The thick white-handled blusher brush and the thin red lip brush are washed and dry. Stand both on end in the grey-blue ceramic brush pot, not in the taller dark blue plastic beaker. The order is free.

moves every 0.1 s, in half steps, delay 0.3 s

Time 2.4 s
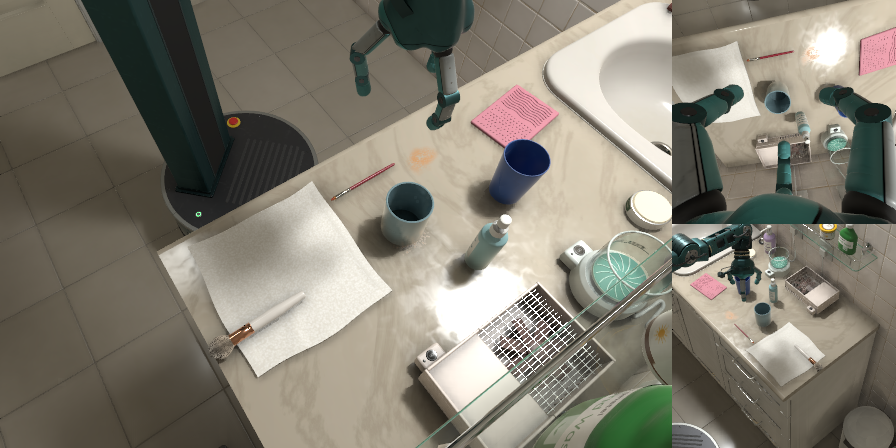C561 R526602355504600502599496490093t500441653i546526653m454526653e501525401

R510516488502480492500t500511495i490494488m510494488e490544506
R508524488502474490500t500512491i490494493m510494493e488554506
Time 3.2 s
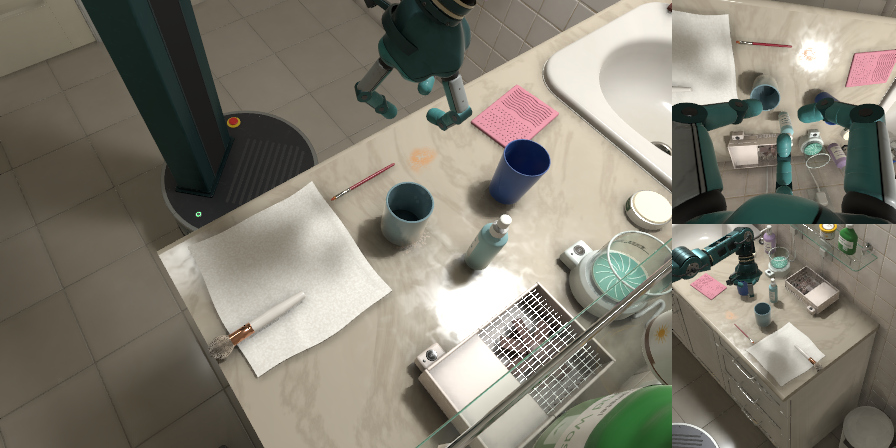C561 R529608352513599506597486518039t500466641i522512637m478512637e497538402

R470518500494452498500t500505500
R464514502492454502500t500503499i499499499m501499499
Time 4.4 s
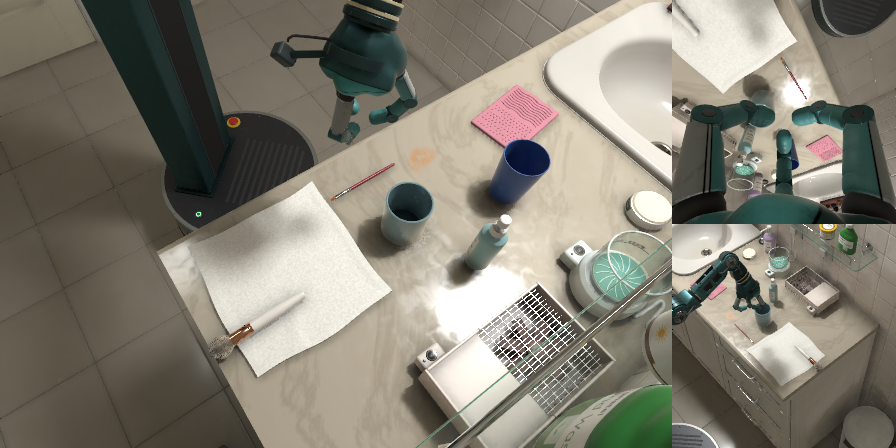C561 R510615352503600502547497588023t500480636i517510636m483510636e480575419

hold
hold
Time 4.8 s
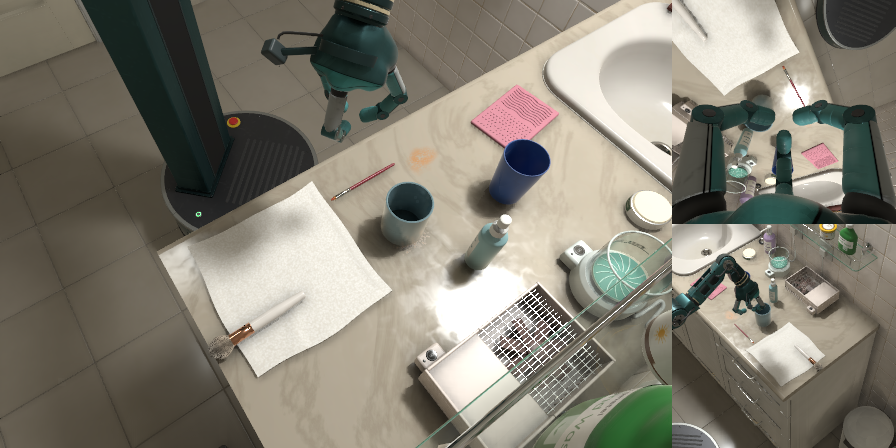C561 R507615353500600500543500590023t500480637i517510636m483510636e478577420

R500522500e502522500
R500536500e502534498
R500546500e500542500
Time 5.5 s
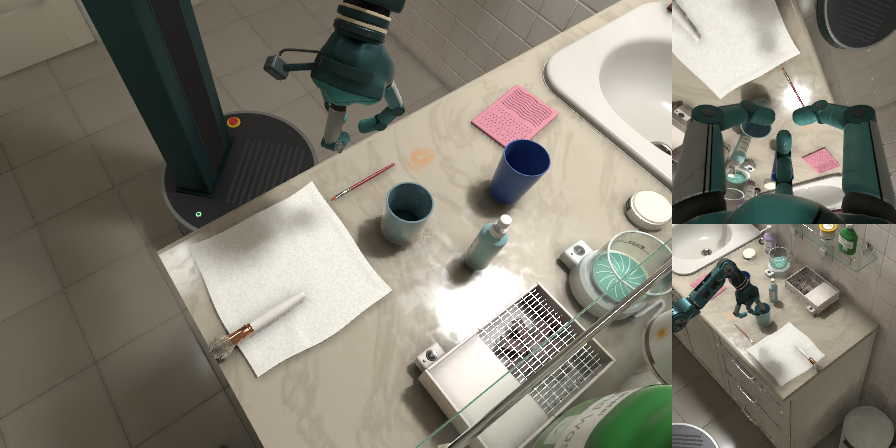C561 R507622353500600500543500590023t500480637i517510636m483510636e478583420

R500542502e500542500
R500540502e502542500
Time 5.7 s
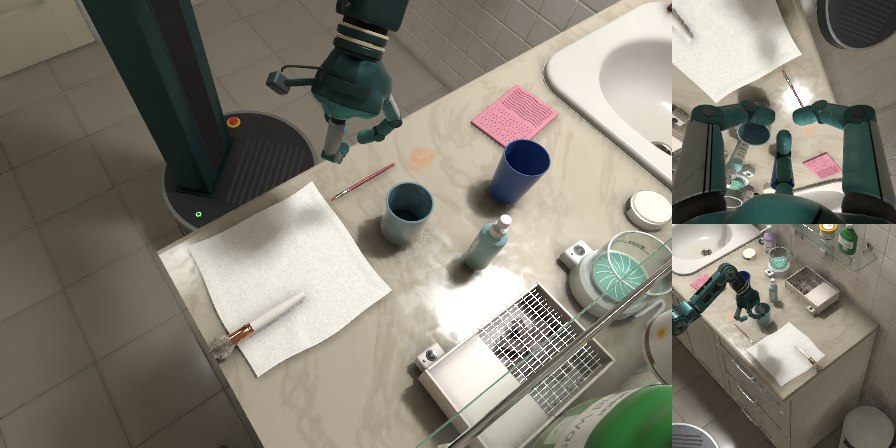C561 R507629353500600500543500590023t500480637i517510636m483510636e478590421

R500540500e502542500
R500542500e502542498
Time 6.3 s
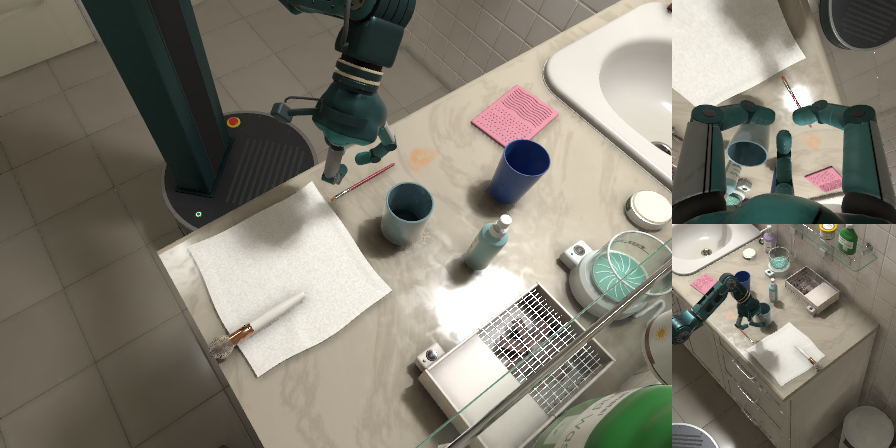C561 R507640353500600500543500590023t500480637i517510636m483510636e478601421

R500536500e502540498
R500524500e502534498
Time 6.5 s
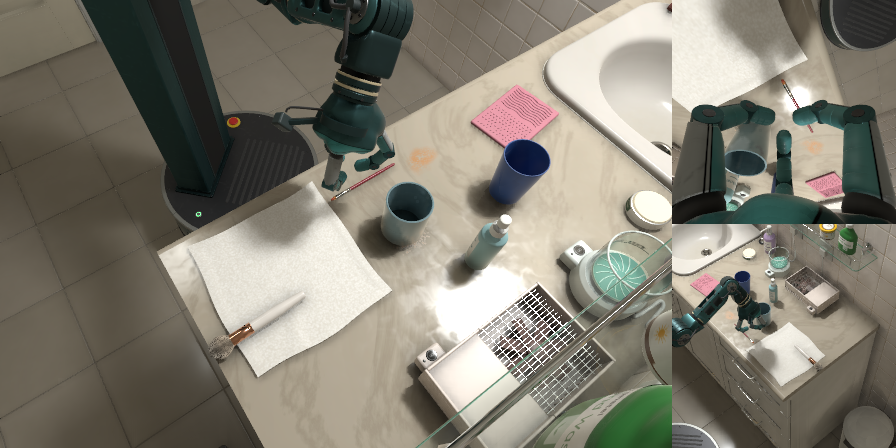C561 R507645353500600500543500590023t500480637i517510636m483510636e478605421

R500510500
hold
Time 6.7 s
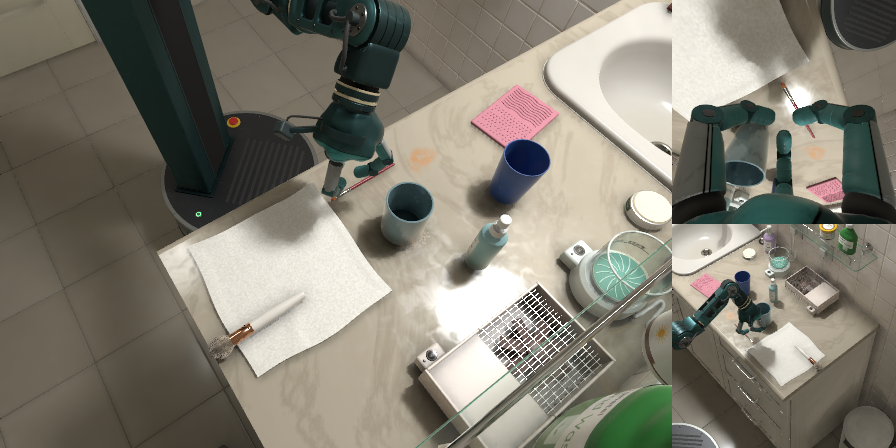C561 R507649353500600500543500590023t500480637i517510636m483510636e478610421

hold
hold
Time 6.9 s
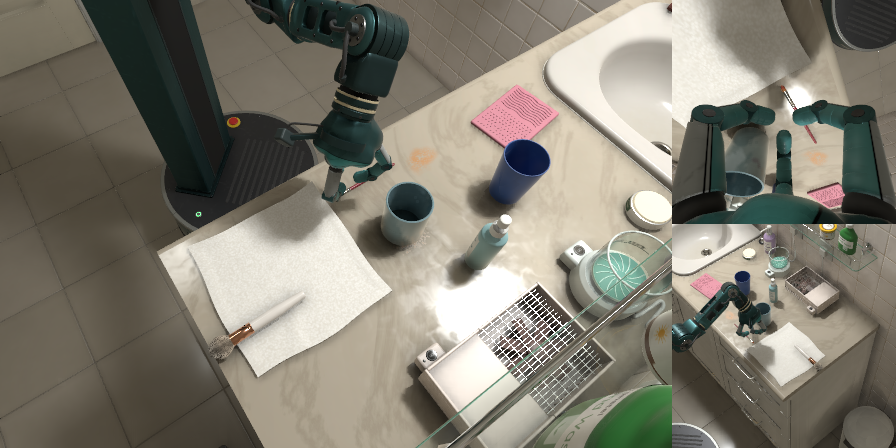C561 R507652353500600500543500590023t500480637i517510636m483510636e478614420

hold
hold
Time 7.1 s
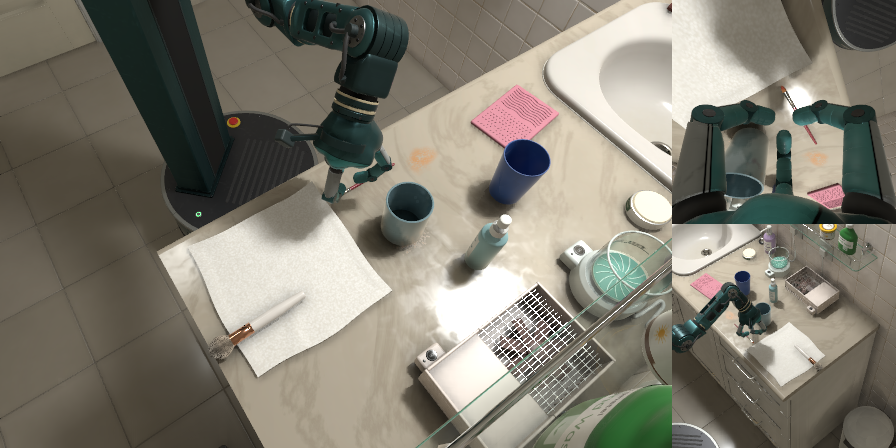C561 R507652353500600500543500590023t500480637i517510636m483510636e478614420

hold
hold
R500514502
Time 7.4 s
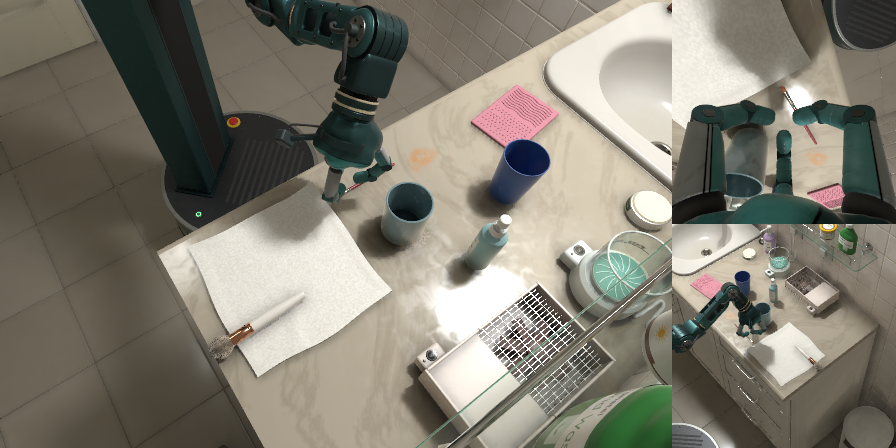C561 R507652353500600500543500590023t500480637i517510636m483510636e478614420

R498528504
R498544504
R498550504
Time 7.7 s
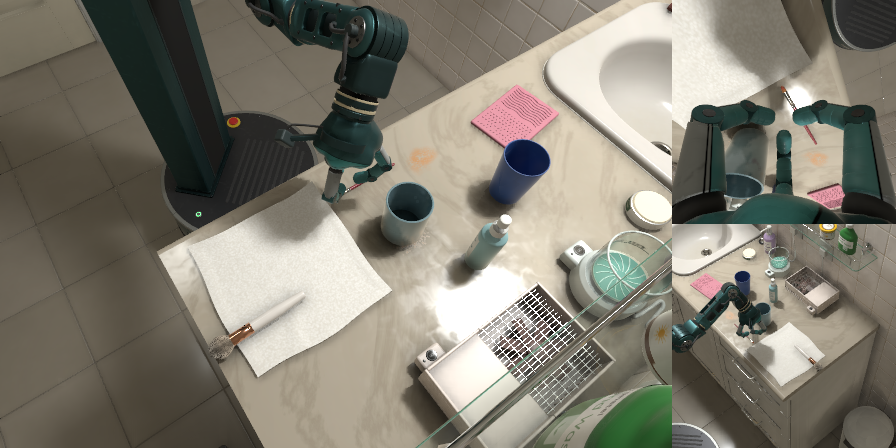C561 R507652353500600500543500590023t500480637i517510636m483510636e478614420

R498548502
R500540502
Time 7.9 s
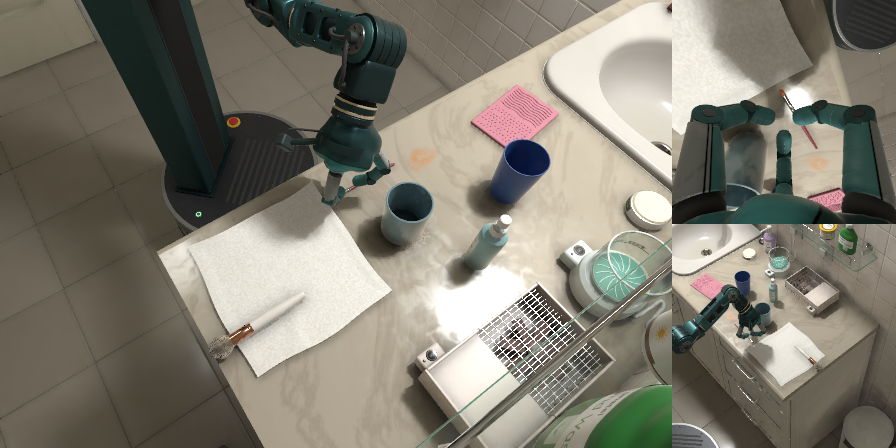C561 R507656353500600500543500590023t500480637i517510636m483510636e478615421

R500528500
R500518500
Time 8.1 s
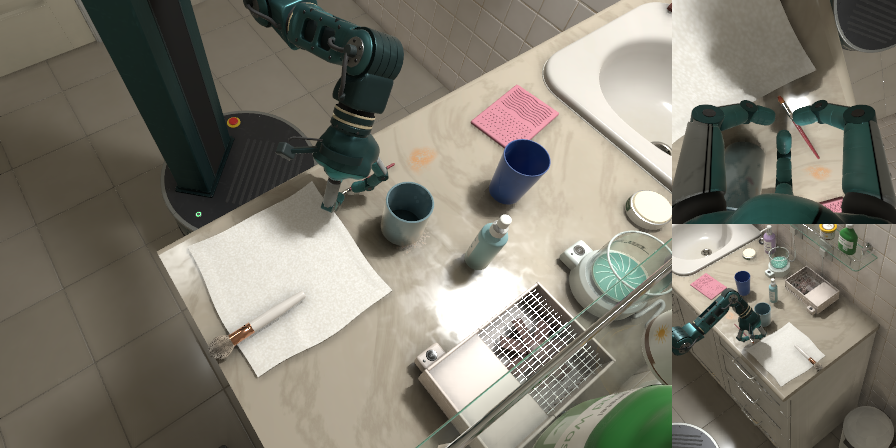C561 R507661353500600500543500590023t500480637i517510636m483510636e477616422

hold
hold
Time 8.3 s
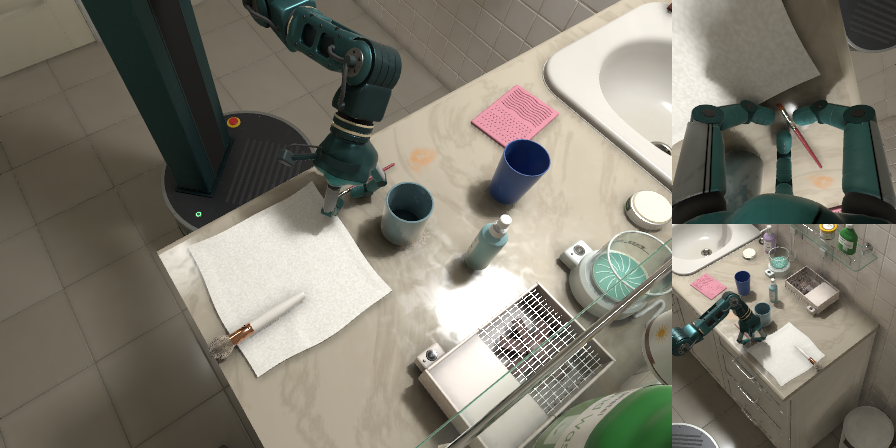C561 R507665354500600500543500590023t500480637i517510636m483510636e477617423

Rt500502501i498499501m502499501
Rt500505501i496498501m504498501
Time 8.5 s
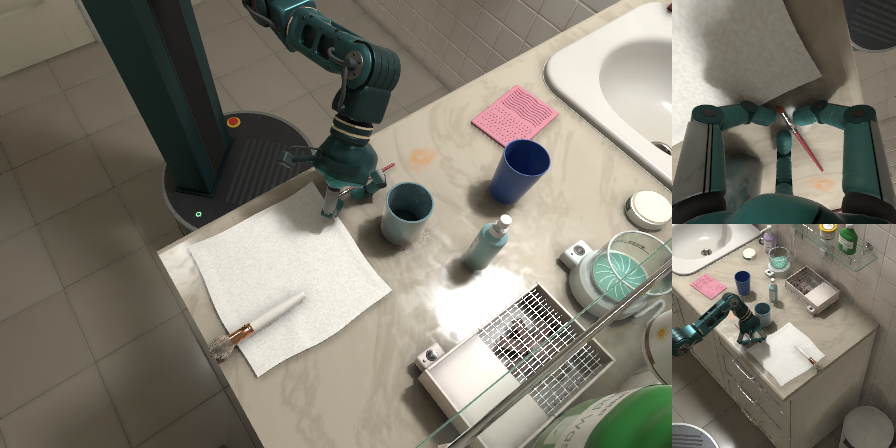C561 R507666353500600499543500590023t500480636i517510636m483510636e476617423

hold
R500508502t500504500i496498500m504498500
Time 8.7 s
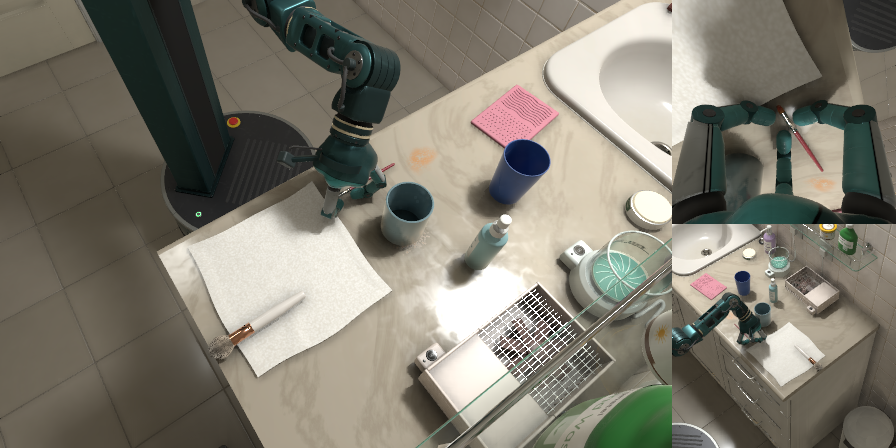C561 R507666353500600499543500590023t500480636i517510636m483510636e476617423

Rt500504500i496498500m504498500
Rt500504500i496498500m504498500
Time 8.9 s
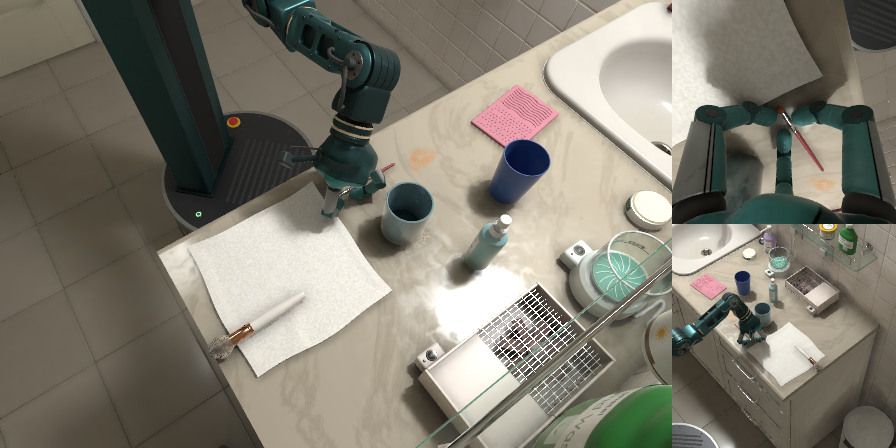C561 R507666353501600499543500590016t500484636i515508636m486508636e476617423

Ri496498501m504498501
Rt500504501i496498501m504498501
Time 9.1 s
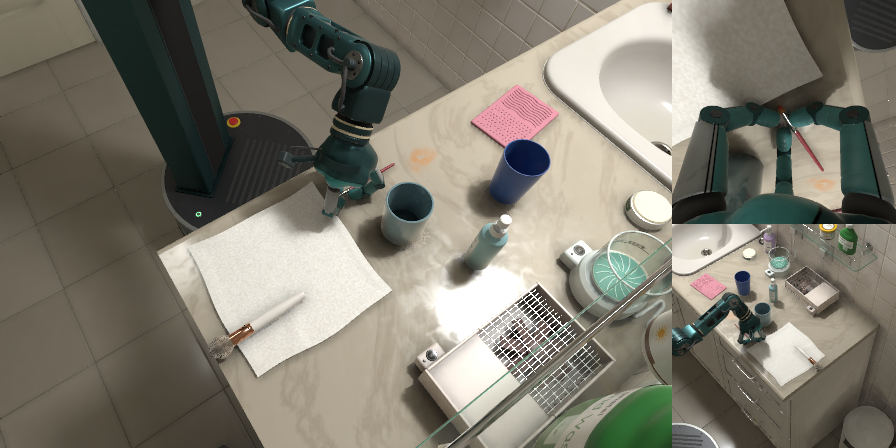C561 R507666353501600499543500590013t500486636i513508636m487508636e476617423

Ri501500501m504498501
Rt500505500m505497500
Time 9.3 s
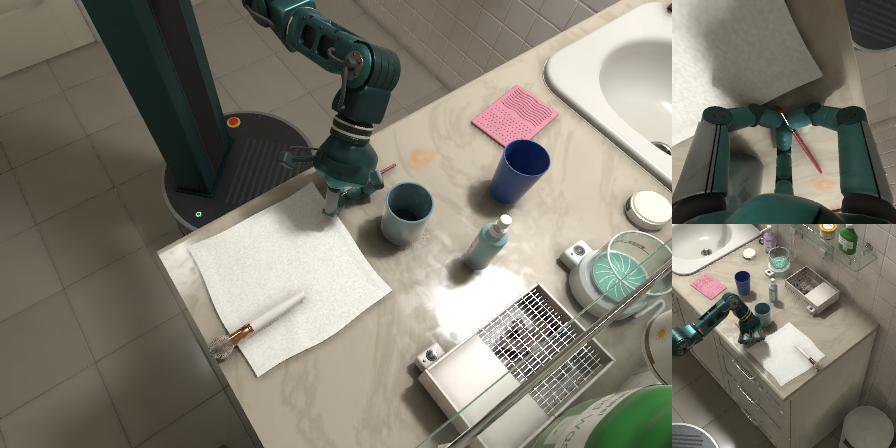C561 R507666353501600499543500590008t500488636i511506636m489506636e476617423

Rt500505499m505497499
Rt500505500m505497500
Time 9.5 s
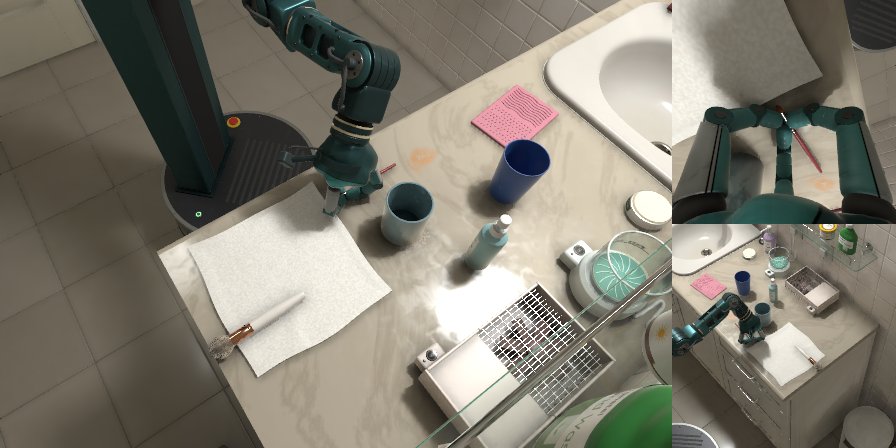C561 R507665353501600499543500590006t500489637i511506637m490506637e476617423

Rt500505500m505497500
Rt500501499i498499499m502499498
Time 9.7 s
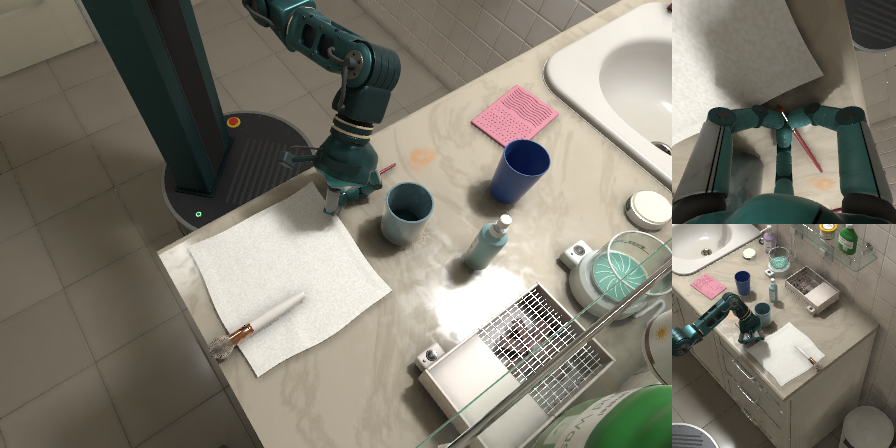C561 R507665353501600499543500590004t500492637i512507637m492505637e476617423

Rt500503496i495497496m505497495
Rt500504496i494497496
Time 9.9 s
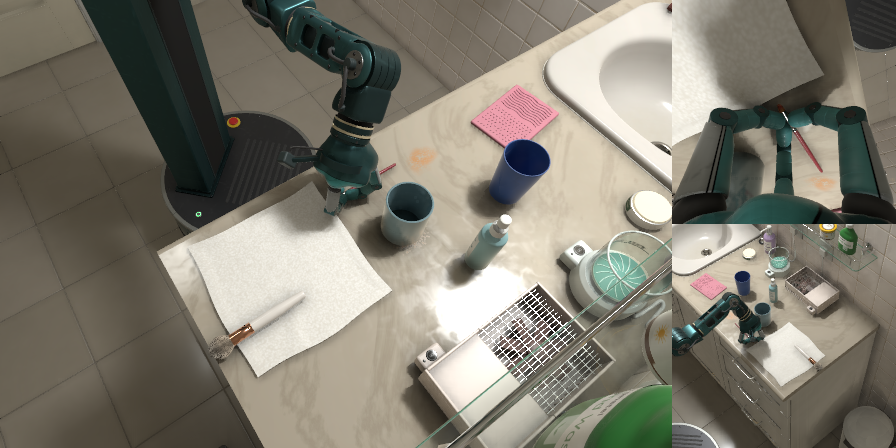C561 R507665353501600499543501590004t500493637i512507637m493504638e477617423

Rm506497496
Rm506496496
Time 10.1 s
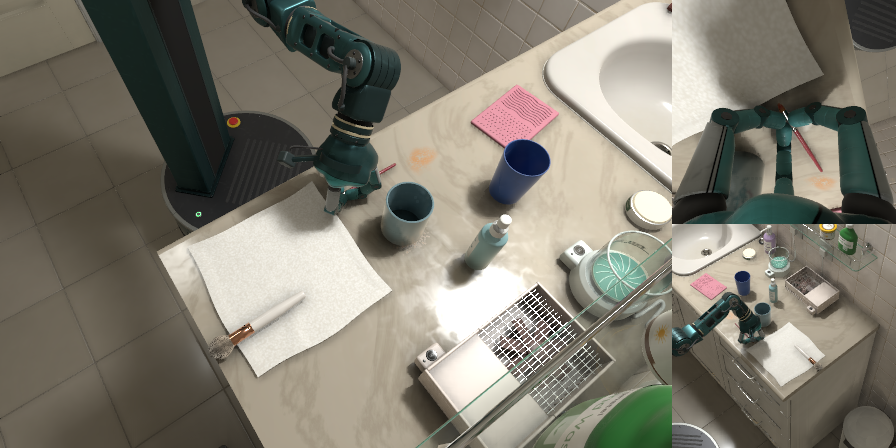C561 R507665353501600499543501590004t500493637i512507637m492504638e477617423

Ri494496497
hold
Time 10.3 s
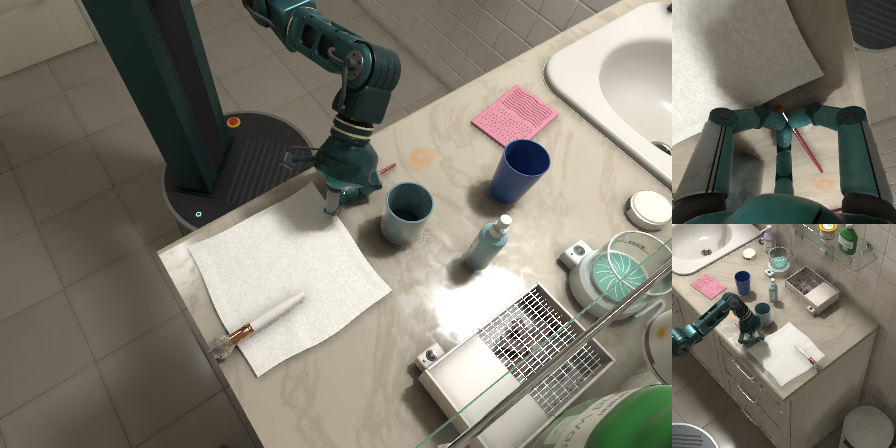C561 R507666353501600499543500590003t500493636i512507636m493504636e476617423

hold
hold
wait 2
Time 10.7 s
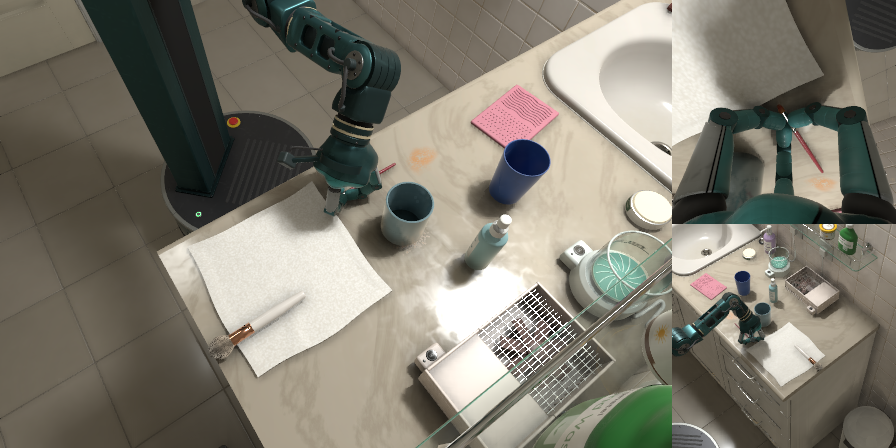C561 R507666353501600499543500590003t500493636i512507636m493504636e477617423

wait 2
R498498502
R500488502498500502500
R504468494492496502500
R510448488484492502500
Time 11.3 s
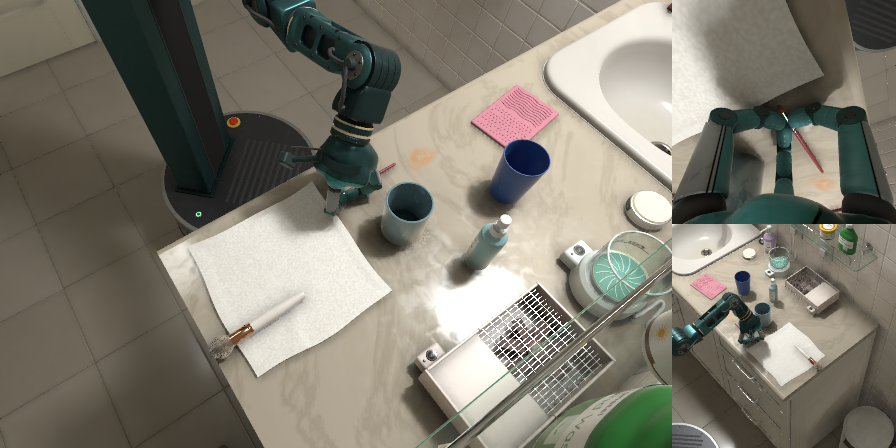C561 R507666353501600499543500590003t500493636i512507636m493504636e477617423

R516428480474486504500
R522420474466480508500
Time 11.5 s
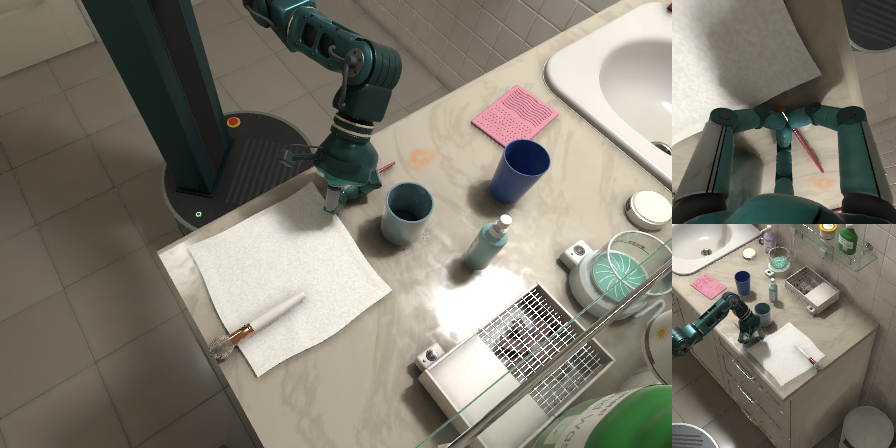C561 R507664353500600498543502590003t500493637i512507637m493504637e477617423

R526416468460478510500
R528420466458476510500
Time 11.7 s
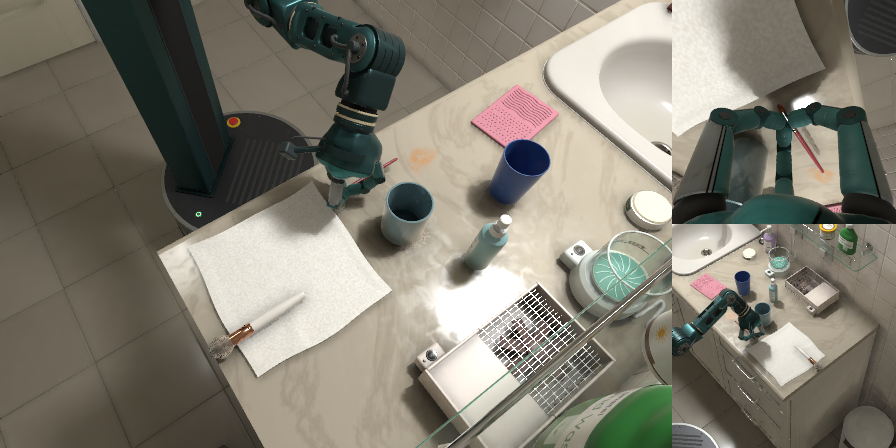C561 R508658351499600492539508592003t500493637i512507637m493504637e477617424

R526424464456474510500
R526430464456474512500
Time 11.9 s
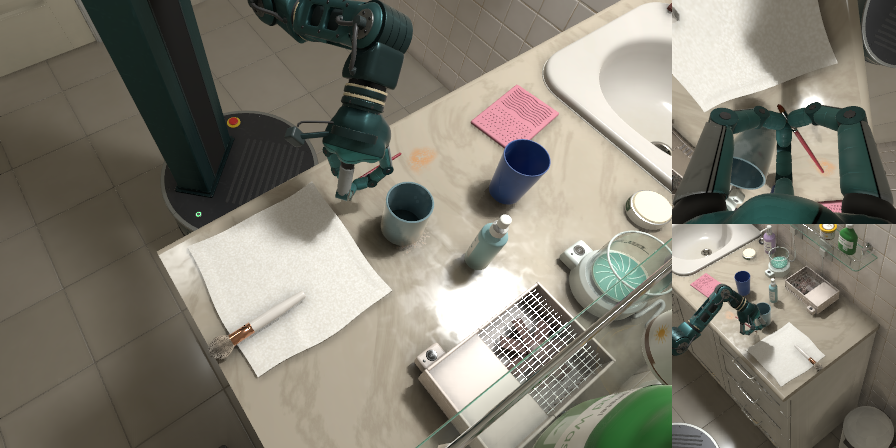C561 R510649348497598478532521592003t500493637i512507637m493504637e478617425

R526434466458474514500
R526436466458474514500
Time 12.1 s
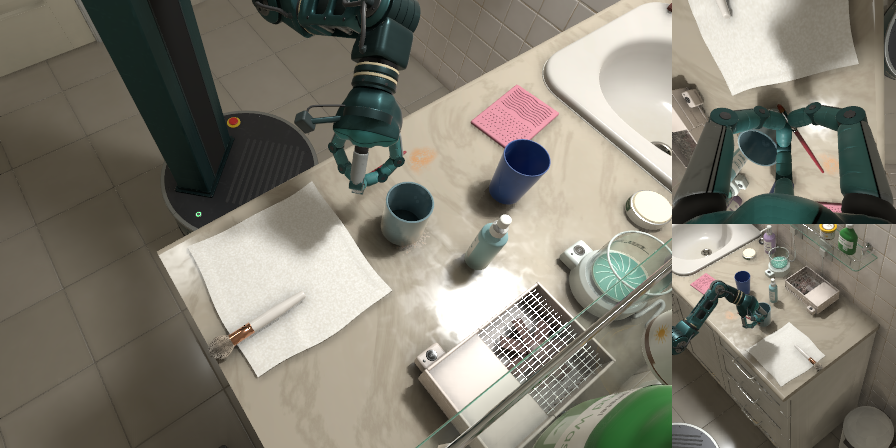C561 R513641344496593464523536590003t500493637i512507637m493504637e479618427

R526440464458474514500
R526444464458474516500
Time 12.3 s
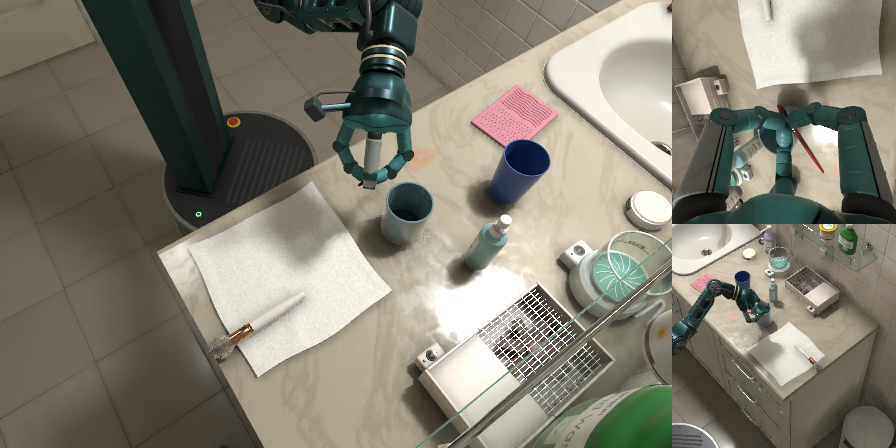C561 R517631339497584446510554584003t500493637i512507637m493504637e480619429

R526452462460474518500
R524456462460474518500
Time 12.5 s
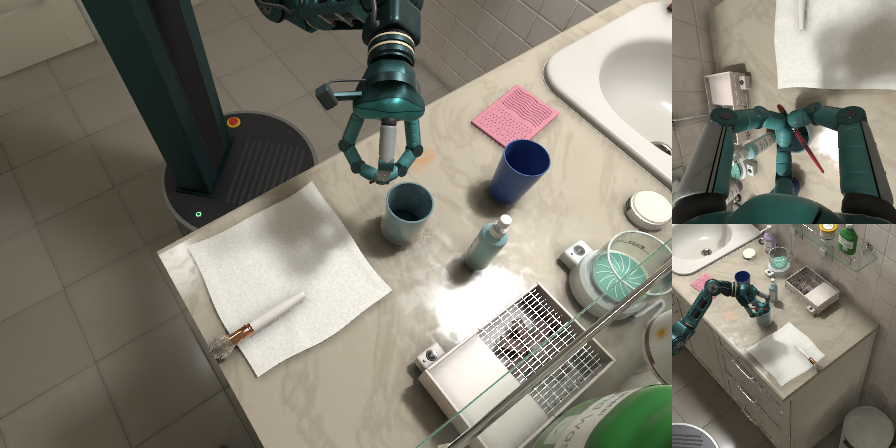C561 R519626336498578437502563577003t500493637i512507637m493504637e480619430

R520464466464478516500
R516476474470482514500
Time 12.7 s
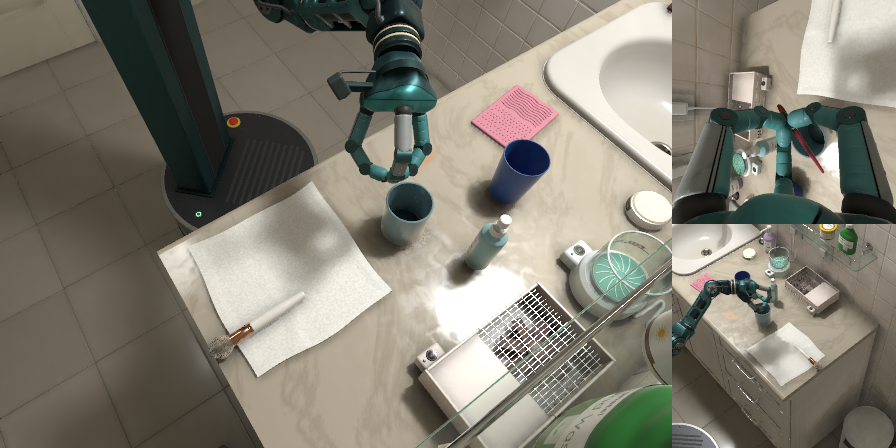C561 R522620332499567426491574567003t500493637i512507637m493504637e479620430

R512490482478486510500
R510502488486490506500
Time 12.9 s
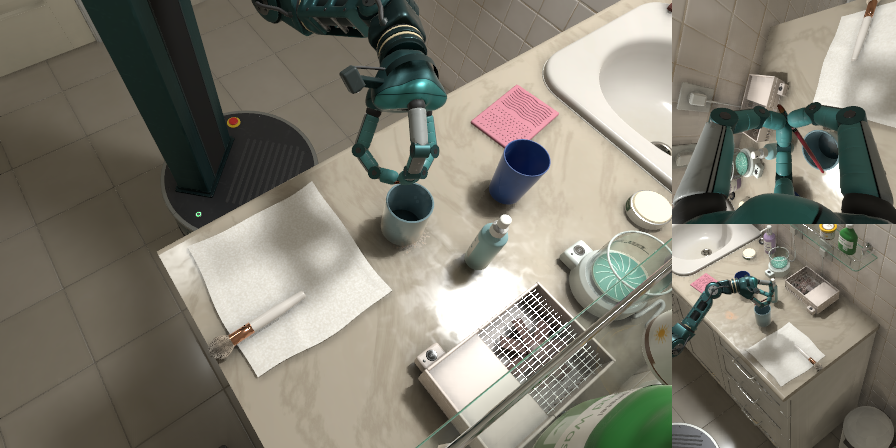C561 R524616327502557418480581555003t500493637i512507637m493504637e478620431

R506506494
R502504498498498500500
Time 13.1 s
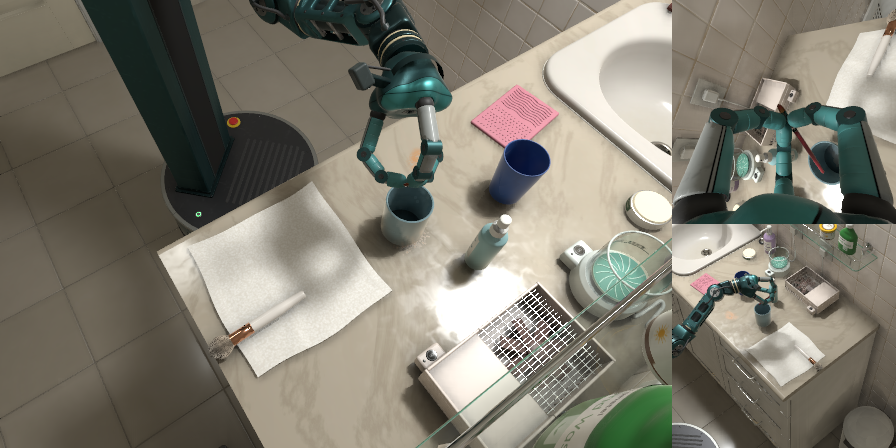C561 R526613325505549413473585546003t500493637i512507637m493504637e477621430

hold
hold
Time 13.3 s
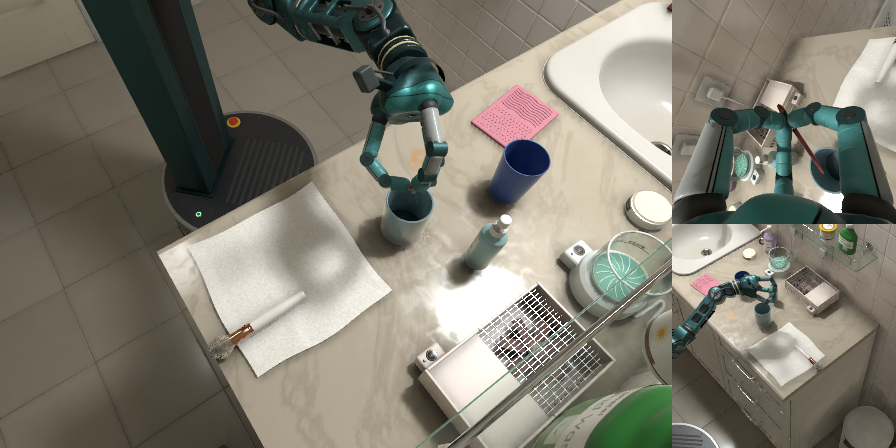C561 R527614324506545411470586541003t500493637i512507637m493504637e477621430

hold
R500516504
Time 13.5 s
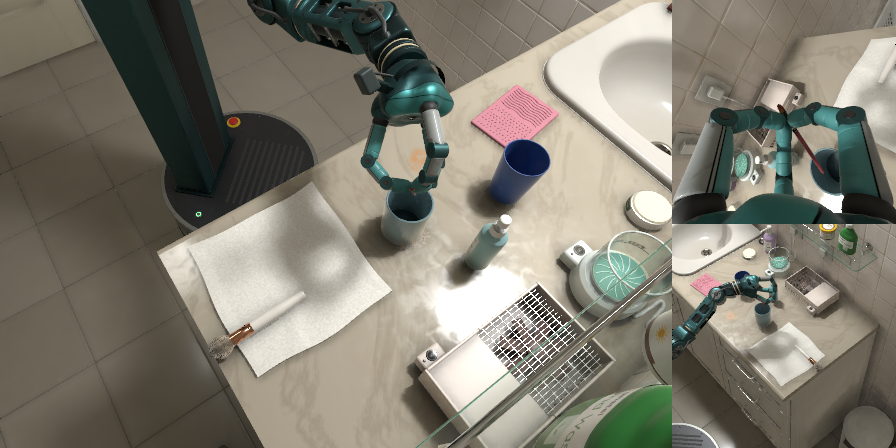C561 R527614323507545411470586541003t500493637i512507637m493504637e477621430

R500534506
R502552510
R504558512
